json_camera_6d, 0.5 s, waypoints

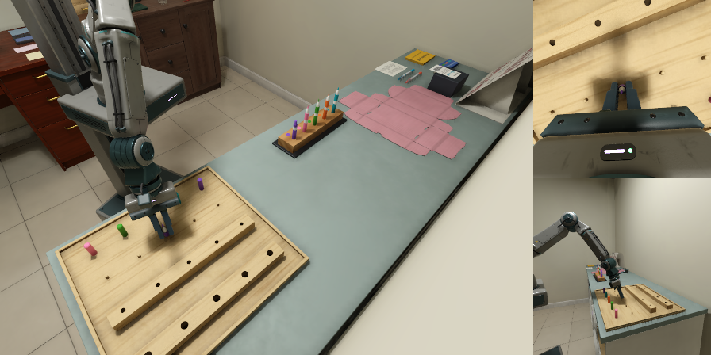R -258 137 705, 14 86 48, -89 33 -32, 13. Camera 657, 2 -68 -73
{"arm": {"position": [-0.258, 0.137, 0.705], "rotation": [0.438, 0.385, -0.813, -0.888, 0.326, -0.324], "gripper": 0.013}}

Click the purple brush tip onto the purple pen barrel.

{"arm": {"position": [-0.226, 0.082, 0.695], "rotation": [0.474, 0.369, -0.799, -0.867, 0.355, -0.350], "gripper": 0.000}}
